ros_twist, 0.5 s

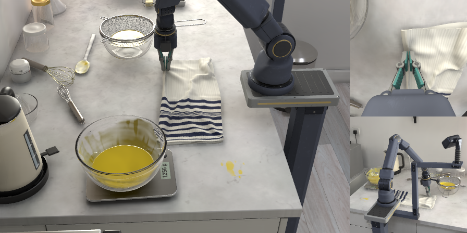R 409 -214 26, 0 -14 -99, -100 1 0, 3. Camera 441 1156 879, -4 -79 -62, -100 4 0

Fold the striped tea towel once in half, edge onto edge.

twist: {linear: {x: 0.001, y: 0.001, z: 0.001}, angular: {x: 0.00, y: 0.00, z: 0.00}}
gripper: {position: 0.016}
